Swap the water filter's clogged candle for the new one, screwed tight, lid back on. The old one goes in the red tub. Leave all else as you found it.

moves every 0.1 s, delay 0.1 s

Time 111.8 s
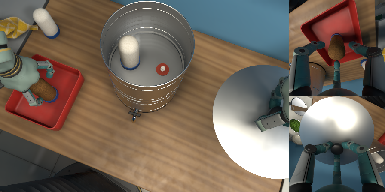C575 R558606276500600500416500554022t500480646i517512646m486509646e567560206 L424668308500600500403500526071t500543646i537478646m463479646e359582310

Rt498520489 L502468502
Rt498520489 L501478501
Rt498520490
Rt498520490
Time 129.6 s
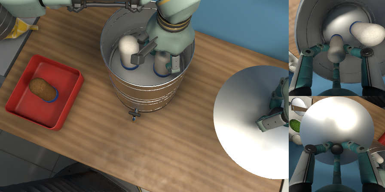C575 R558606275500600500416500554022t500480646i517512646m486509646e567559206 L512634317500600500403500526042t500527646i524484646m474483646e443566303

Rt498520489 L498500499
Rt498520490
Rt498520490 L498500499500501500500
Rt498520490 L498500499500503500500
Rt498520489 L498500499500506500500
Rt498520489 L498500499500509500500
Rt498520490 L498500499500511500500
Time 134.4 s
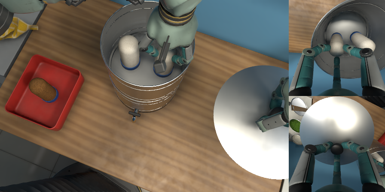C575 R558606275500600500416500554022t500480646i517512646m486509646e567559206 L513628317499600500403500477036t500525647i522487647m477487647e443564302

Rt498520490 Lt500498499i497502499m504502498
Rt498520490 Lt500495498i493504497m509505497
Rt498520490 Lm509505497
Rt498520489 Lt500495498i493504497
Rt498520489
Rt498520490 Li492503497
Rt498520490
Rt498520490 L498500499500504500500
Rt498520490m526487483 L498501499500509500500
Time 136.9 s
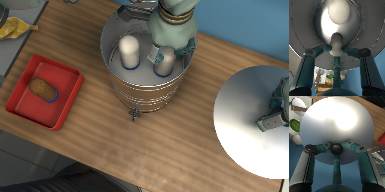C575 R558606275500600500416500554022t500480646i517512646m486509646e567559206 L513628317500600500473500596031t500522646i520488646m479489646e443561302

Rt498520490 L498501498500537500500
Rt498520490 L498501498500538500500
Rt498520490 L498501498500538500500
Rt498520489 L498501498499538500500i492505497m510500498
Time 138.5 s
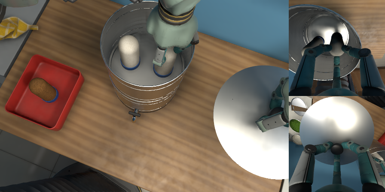C575 R558606275500600500416500554022t500480646i517512646m486509646e567559206 L513628317500600500600500500031t500522646i521489647m480488647e444559301

Rt498520490 L498501499500538500500
Rt498520489 L497501498500538500500
Rt498520489 L497501498500538500500
Rt498520489 L497501498500537500500
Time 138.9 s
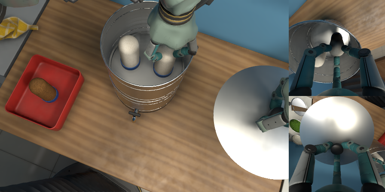C575 R558606275500600500416500554022t500480646i517512646m486509646e567559206 L513628317500600500590500456031t500522646i521488646m480488647e444559301

Rt498520490 L497501499500537500500
Rt498520490 L497501499500538500500
Rt498520490 L497501499500538500500
Rt498520489 L497501499500538500500
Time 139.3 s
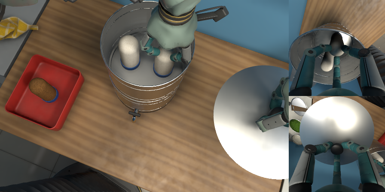C575 R558606275500600500416500554022t500480646i517512646m486509646e567559206 L513628317500600500561500421031t500522646i521488646m480488647e444558301

Rt498520489 L497501499500538500500
Rt498520489 L497501499500538500500
Rt498520489 L498501499500537501500
Rt498520490 L498501499500537501500
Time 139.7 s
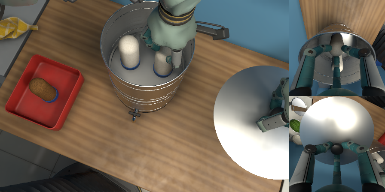C575 R558606275500600500416500554022t500480646i517512646m486509646e567559206 L513628317500600500519500402031t500522646i521488646m480488647e444558301

Rt498520490 L497501499500534500500
Rt498520490 L497502499500531500500
Rt498520489 L497501499500524500500
Rt498520489 L497501499500518500500
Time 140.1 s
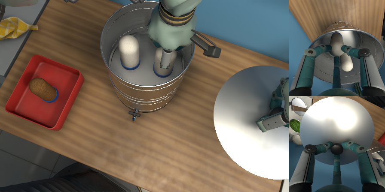C575 R558606275500600500416500554022t500480646i517512646m486509646e567559206 L513628317500600500477500403031t500522646i520488646m480488647e444558300

Rt498520489 L497501499500510500500
Rt498520489
Rt498520490
Rt498520490
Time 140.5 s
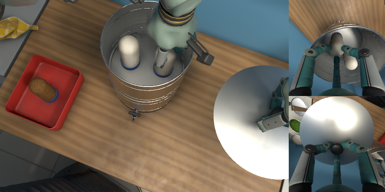C575 R558606275500600500416500554022t500480646i517512646m486509646e567559206 L513628317500600500462500408031t500522646i520488646m480487647e445557300

Rt498520490
Rt498520489 Lt500498499i493503497m506502498
Rt498520489 L498497499t500499500i498501499m502501499
Rt498520489 L498492499500499500500t500501500i501500500m499500500
Rt498520489 L498488499500495500500t500502500i502499500m498499500
Rt498520490 L498486500500489500500t500503500i503498500m497498500
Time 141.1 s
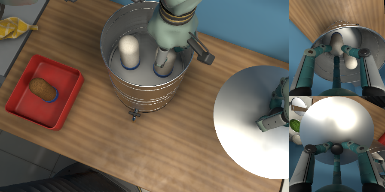C575 R558606276500600500416500554022t500480646i517512646m486509646e567559206 L513627317499600500462500407030t500522646i520488646m480488646e445557300

Rt498520490 L498489500500484500500t500504500i502499500
Rt498520490 L498494499500480500500m499500500
Rt498520489 L497498499500472500500i501500500m499500500
Rt498520489 L497499499500463499500
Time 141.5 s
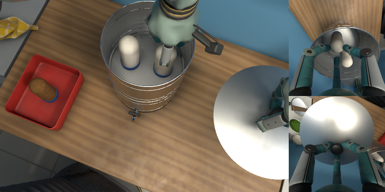C575 R558606275500600500416500554022t500480646i517512646m486509646e567559206 L513624317499600500482500402037t500526646i522487646m477486646e445555299

Rt498520489 L497499499500454499500
Rt498520489 L498499499500447500500
Rt498520490 L498499499500444500500
Rt498520490 L498499499500442500500
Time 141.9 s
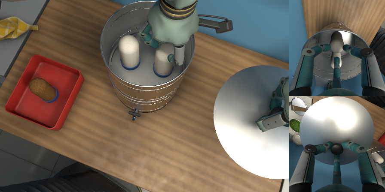C575 R558606275500600500416500554022t500480646i517512646m486509646e567559206 L513624317499600500539500408038t500526646i523486646m477486647e444555300

Rt498520489 L498499498500442500500
Rt498520489 L497499498500442500500
Rt498520489 L497498499500442500500
Rt498520490 L497498499501442500500
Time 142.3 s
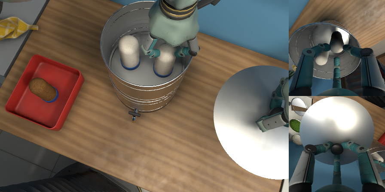C575 R558606275500600500416500554022t500480646i517512646m486509646e567559206 L513625317500600499593500464038t500526646i523486646m477486647e444556300

Rt498520490 L498498499500442500500
Rt498520489 L498499498500442500500
Rt498520489 L498499499500442500500
Rt498520489 L498499499501442500500
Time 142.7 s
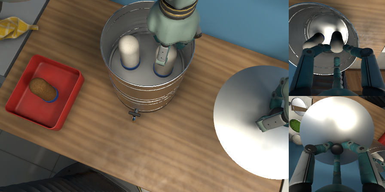C575 R558606275500600500416500554022t500480646i517512646m486509646e567559206 L513624317500600499594500535038t500526646i523486646m477486647e444556300

Rt498520489 L498498500501442500500
Rt498520490 L498498500500442500500
Rt498520490 L497499499500442500500
Rt498520489 L497499498500442500500
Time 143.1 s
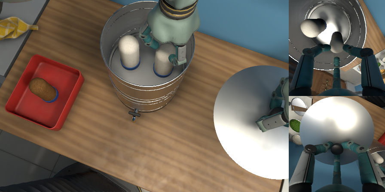C575 R558606275500600500416500554022t500480646i517512646m486509646e567559206 L513624317500600500555500583038t500526646i523486646m477486647e444556300

Rt498520489 L498499498500442500500
Rt498520489 L498499499500442500500
Rt498520490 L498499499500442500500
Rt498520490 L498499499501442500500
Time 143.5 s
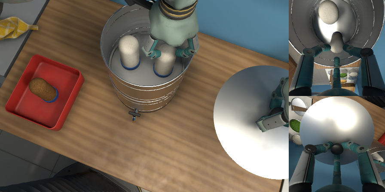C575 R558606275500600500416500554022t500480646i517512646m486509646e567559206 L513624317500600500486500599038t500526646i523486646m477486647e444557301

Rt498520489 L498499499500442500500
Rt498520489 L498499499500442500500
Rt498520489 L498498499500442499500
Rt498520489 L497498499501443500500
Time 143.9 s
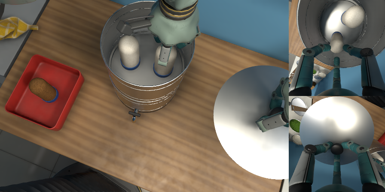C575 R558606275500600500416500554022t500480646i517512646m486509646e567559206 L513624317500600500424500565038t500526646i523486646m477486647e444558301

Rt498520490 L497498499500447500500
Rt498520490 L497499499500453500500
Rt498520489 L498499499500463500500
Rt498520489 L498500499500472500500
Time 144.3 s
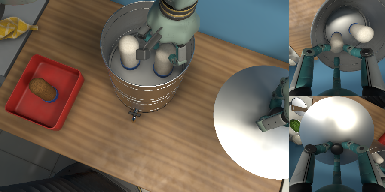C575 R558606275500600500416500554022t500480646i517512646m486509646e567559206 L513624317500600500400500507038t500526646i523486646m477486647e444558301

Rt498520489 L498503499500478500500
Rt498520489 L498507499500481499500
Rt498520490 L498508499500487499500
Rt498520490 L498508499
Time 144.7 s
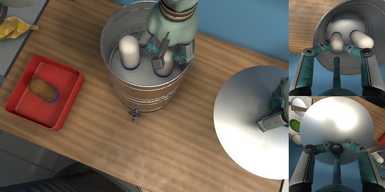C575 R558606275500600500416500554022t500480646i517512646m486509646e567559206 L513626317500600500402500479038t500526646i523486646m477486647e444559301

Rt498520489 L498504499500499500500
Rt498520489
Rt498520489
Rt498520490 Lt500497500i497502500m503502500
